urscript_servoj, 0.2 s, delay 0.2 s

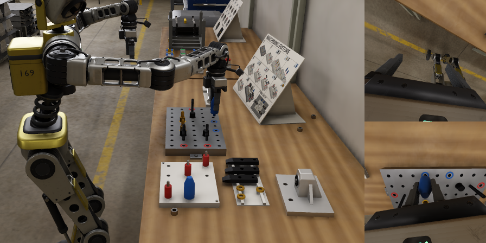R joints 85 13 -78 52 79 -95 38, 580 -109 93, -1 -1 -100, 0 -100 0, 29. L joints 89 80 -70 126 101 -105 48, 322 321 182, 0 0 -100, 0 -100 0, 110. Torso joints 431. Base. Camera 100 -1516 690, 22 88 -41, 97 -24 2
servoj([1.4762, 0.2296, -1.3690, 0.9158, 1.3864, -1.6634, 0.6665]) # right
rq_move(189) # right
servoj([1.5458, 1.3933, -1.2153, 2.1992, 1.7655, -1.8403, 0.8315]) # left
rq_move(0) # left
set_torso([0.431])
set_base([0.000, 0.000, 0.0000])

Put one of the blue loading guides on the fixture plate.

servoj([1.4485, 0.2332, -1.3724, 0.9178, 1.3716, -1.6352, 0.6633]) # right
rq_move(255) # right
